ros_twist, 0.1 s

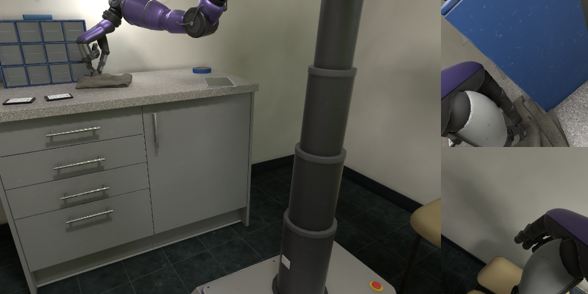R 660 78 1328, 0 0 -100, 100 0 0, 168, tips 26 -18 216, 37 182 218, 7 183 219, -22 184 213, -49 181 180. L -478 1066 979, 0 -1 -100, 99 -11 0, 0, tips 28 -70 215, 29 -97 217, 11 -79 109, -17 -75 98, -38 -73 89. Camera -663 -636 1231, 43 82 -39, 89 -46 0

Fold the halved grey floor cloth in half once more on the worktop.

right_twist: {linear: {x: 0.000, y: 0.000, z: 0.000}, angular: {x: 0.00, y: 0.00, z: 0.00}}
right_gripper: {position: 0.168}
right_thumb: {thumb_x: 0.000, thumb_y: 0.000, thumb_z: 0.000}
right_index: {index_x: 0.000, index_y: 0.000, index_z: 0.000}
right_middle: {middle_x: 0.000, middle_y: 0.000, middle_z: 0.000}
right_ring: {ring_x: 0.000, ring_y: 0.000, ring_z: 0.000}
right_little: {little_x: 0.000, little_y: 0.000, little_z: 0.000}
left_twist: {linear: {x: 0.000, y: 0.000, z: 0.000}, angular: {x: 0.00, y: 0.00, z: 0.00}}
left_gripper: {position: 0.000}
left_thumb: {thumb_x: 0.000, thumb_y: 0.000, thumb_z: 0.000}
left_index: {index_x: 0.000, index_y: 0.000, index_z: 0.000}
left_middle: {middle_x: 0.000, middle_y: 0.000, middle_z: 0.000}
left_ring: {ring_x: 0.000, ring_y: 0.000, ring_z: 0.000}
left_little: {little_x: 0.000, little_y: 0.000, little_z: 0.000}
